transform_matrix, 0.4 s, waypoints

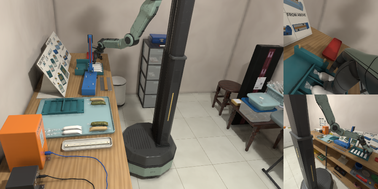R 500 -488 51, 22 1 -98, 5 -100 0, 17, tips 20 31 149, 20 82 150, 9 53 77, -13 51 69. Base. Camera 475 1508 836, -21 -84 -50, -98 18 9
matrix: 0.975 0.051 0.215 0.500 0.050 -0.999 0.012 -0.488 0.215 -0.001 -0.977 0.051; gripper: 0.017; thumb: 0.020 0.031 0.149; index: 0.020 0.082 0.150; middle: 0.009 0.053 0.077; ring: -0.013 0.051 0.069
base: 0.000 0.000 0.000

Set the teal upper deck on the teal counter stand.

matrix: 0.975 0.051 0.215 0.501 0.050 -0.999 0.012 -0.487 0.215 -0.001 -0.977 0.081; middle: 0.008 0.053 0.087; ring: -0.013 0.049 0.079
